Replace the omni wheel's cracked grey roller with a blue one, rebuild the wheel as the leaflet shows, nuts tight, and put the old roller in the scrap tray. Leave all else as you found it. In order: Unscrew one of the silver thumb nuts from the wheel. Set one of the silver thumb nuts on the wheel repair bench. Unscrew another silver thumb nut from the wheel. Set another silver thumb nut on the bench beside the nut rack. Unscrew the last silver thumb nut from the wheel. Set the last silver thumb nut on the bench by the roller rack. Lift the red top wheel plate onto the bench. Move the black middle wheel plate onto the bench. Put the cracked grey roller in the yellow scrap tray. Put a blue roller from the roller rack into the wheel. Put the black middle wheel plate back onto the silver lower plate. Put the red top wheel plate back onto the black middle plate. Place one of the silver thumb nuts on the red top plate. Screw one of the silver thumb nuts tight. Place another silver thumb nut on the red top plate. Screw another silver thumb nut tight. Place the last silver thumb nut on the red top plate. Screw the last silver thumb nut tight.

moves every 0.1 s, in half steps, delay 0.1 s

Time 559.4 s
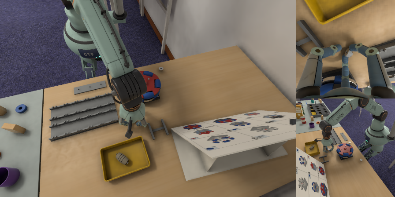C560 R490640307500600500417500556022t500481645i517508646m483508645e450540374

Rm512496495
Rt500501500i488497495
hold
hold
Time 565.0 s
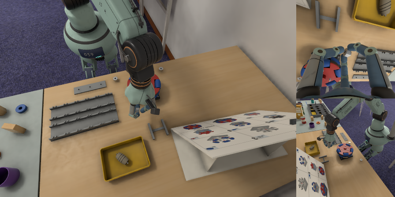C560 R496620310494598484401492493015t500487642i516504644m483504645e451528384

R527484516488422526500
R527488516488422528500
R527490518489422532500
R527490518492424533500
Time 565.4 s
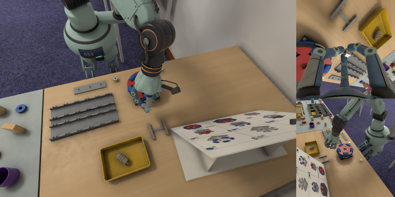C560 R502617313489594469425471441015t500487642i516504644m483504645e454524390

R527492516493428537500
R524494515493428539500
R525498517494428541500
R527498516495430545500
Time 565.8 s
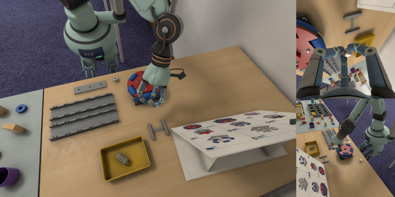C560 R507615316483588456477453415015t500487642i516504644m483504645e458523394

R527498516495432547500
R527500516497434548500
R527502516498436552500
R527504516499438554500
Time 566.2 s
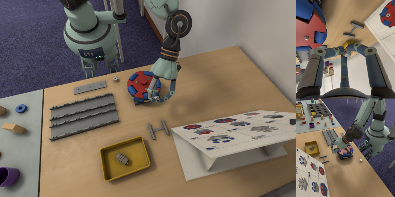C560 R513614320478579442545455423015t500487642i516504644m483504645e464524399

R527504516500440558500
R524504515500442558500
R527506516500444560500
R527508516501446564500
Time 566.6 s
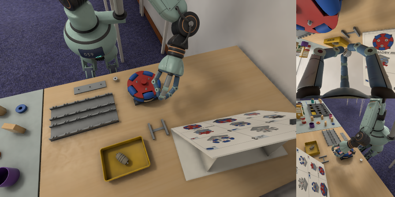C560 R518615323475569432584481449015t500487642i516504644m483504645e469526401

R524510515501450564500
R526510514504450567500
R527512516505452569500
R527516516505456569500
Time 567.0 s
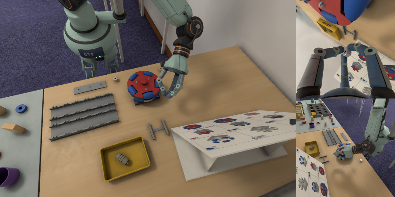C560 R525617326471555422594533489015t500487642i516504644m483504645e477534404

R525518517505460571500
R527520516506462573500
R526524514506464573500
R526530514507466577500
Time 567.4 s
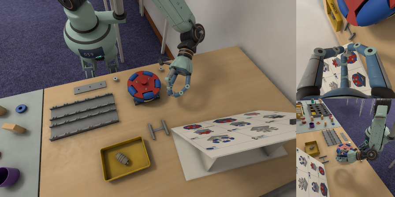C560 R530620329468544416568572512015t500487642i516504644m483504645e483540405

R524538515506470575500
R522554513504476567500
R517566510503482555500
R510556506503490530500
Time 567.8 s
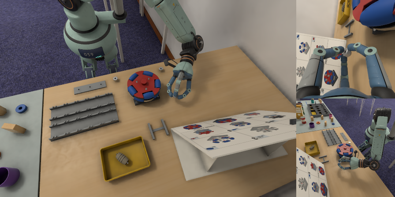C560 R535630332466530411518595525015t500487642i516504644m483504645e491553407

R502534501500496510500
R498520500
R500514500i489497495m511497495
R500508500t500497501i493500497m507500497
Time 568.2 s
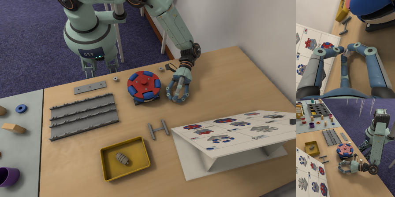C560 R535637332466527410509596525015t500487642i516504644m483504645e495563407

Rt500491503i500504500m500504500
Rt500488504i506507502m494507502
R500496500i506507502m494507502
R500476500i505507502m495507502
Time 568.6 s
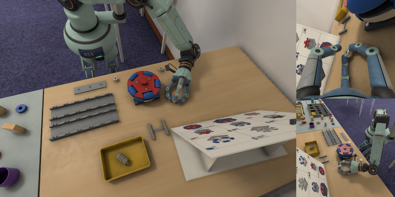C560 R535637332466527410509596525028t500478646i519509645m480509646e495563407

R500458500i502503501m498504501
R500468500t500499500i500501500m500501500
R500488500
hold
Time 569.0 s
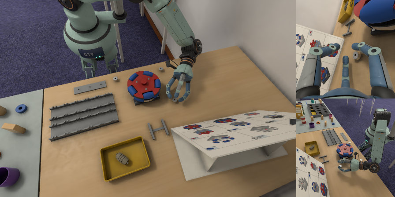C560 R535631332466527410509596526036t500475647i522513647m477513647e493558408

hold
R498496499534500487500t500502499i497498499m503498499
R495494497568502475500t500506498i493496497m508496497
R493492496581502468500t500502500i497499499m503499499
R497496497583502467500t500505499i494497498m506497498
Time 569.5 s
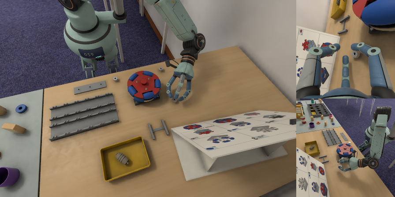C560 R535631332469550419517587547030t500477646i520511646m480511646e488549406

R499494494584500467500t500497502i503502502m497502502
R499494494584500467500t500497501
R498496492583500467500
R500498492579500468500t500499500
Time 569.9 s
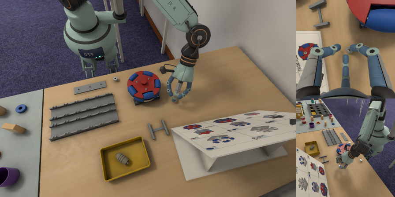C560 R534632333488595470533532589030t500476647i519512646m481512646e474540393

R500500494552500479500m499500500
R501500498520500491500
hold
hold
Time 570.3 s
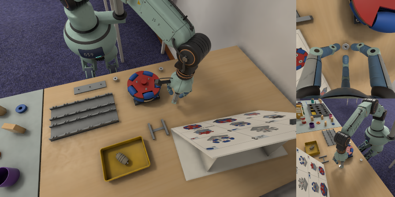C560 R535632332500600500535501594032t500476647i520512647m479512647e472545387

R500524500
R504542499
R504538499
R500522500t500505500i496497500m504498500
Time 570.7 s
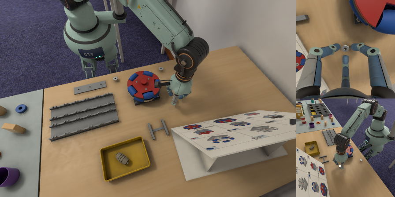C560 R535637332500600500535500594032t500476647i520512647m479512647e473548386

R498510500
Rt500505500i496497500m504497500
Rt500505500i495497500m505497500
Rt500505500
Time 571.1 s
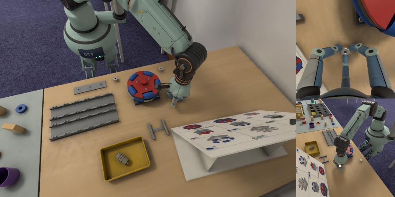C560 R535639332500600500535500594023t500481647i517510647m483510647e473548386

Rt500501499i499499499m501499499
Rt500506497i491495495m509495495
Rt500512493i484491490m516491490
Rt500516492i480489488m520488488
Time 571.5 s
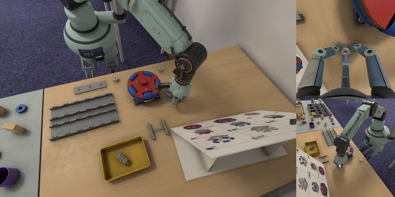C560 R535639332500600500535500594020t500482647i515509647m484509647e473548386

hold
Ri482489489
Rm518489489
hold
R500496500500498500500
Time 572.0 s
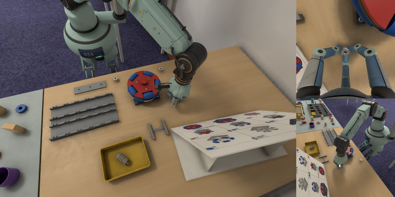C560 R535639332500600500535500594017t500483646i514508646m486508646e473548386

R500470500500496500500
R499440502500492500500
R490420509500478500500
R474414519500460500500
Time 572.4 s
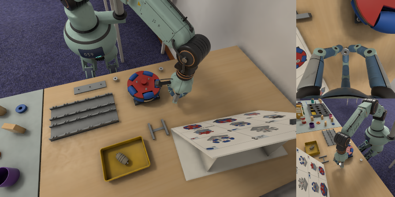C560 R535631333500600500530500595017t500483646i514508646m486508646e472545387

R450424533500444500500
R430438548502430500500
R417458558502422500500
R412478561500422500500i483488489m517488489
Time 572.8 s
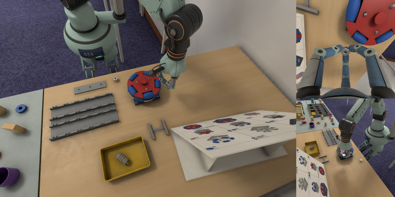C560 R521615343501600500478501598017t500483646i514508646m486508646e459522396

R417504558500430502500
R432520550502442501500
R460518530502466501500
R486506510500488502500
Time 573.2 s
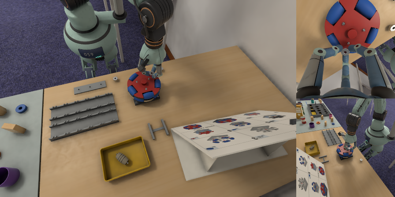C560 R507617352501600500442501581017t500483646i514508646m486508646e450513401

hold
hold
R496510493
R492518485
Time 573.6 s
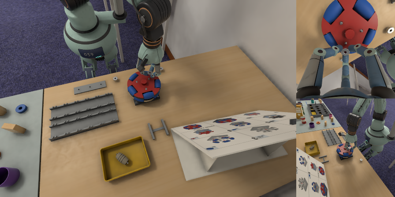C560 R506617353500600500440500580017t500483646i514508646m486508646e449512402

R495516489
R499510496
R500508500
R500508500500506500500
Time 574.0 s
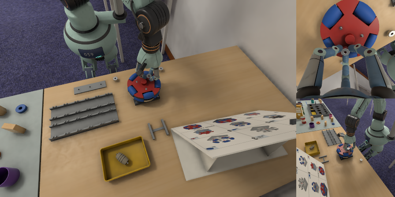C560 R505620351500600500440500580017t500483646i514508646m486508646e450513400

R500506500500538500500
R500504500500574500500
R500502500500592500500
R500502500500586500500t500512494i487491492m513490492
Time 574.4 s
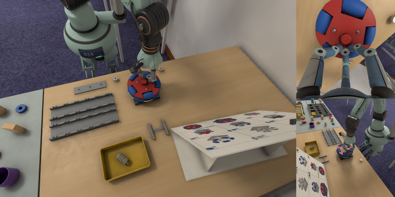C560 R505621351500600500481500598017t500483646i514508646m486508646e450514400

R500502500500556500500t500504498i496497498m504497498
Rt500499500i501501500m499500500
Rt500497500i503502500m497501500
Rm498501500
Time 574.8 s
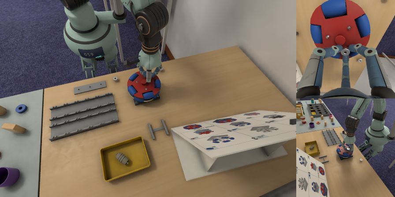C560 R505621351500600500506500600020t500482646i515509646m484509646e450514400

hold
R500498500
R502484500
R502470500500498500500t500504501i497499501m503498501
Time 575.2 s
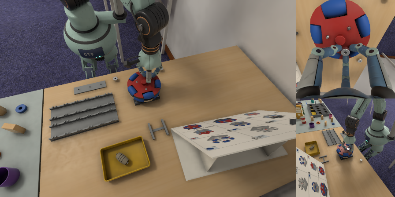C560 R505621351500600500505500600024t500480646i517510646m483510646e450514400

R500476500500488500500
R500492500500478500500t500504500i497498500m504498500
R500500498500474500500t500503499i497498499m503498499
R500502500500474500500t500508496i491494495m509494495
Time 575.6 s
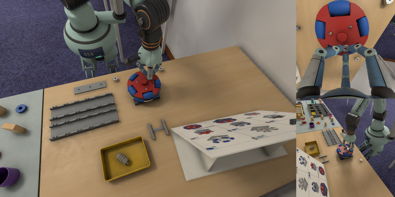C560 R505617351500600500495500600017t500484647i515509646m486508647e449512401

R500500500500474500500t500503499i497498499m504498498
R500500500500474500500t500506497i492496496m508495495
R500500500500474500500t500508496i489494494m511494494
R500500500500474500500t500496502i504502503m495503503
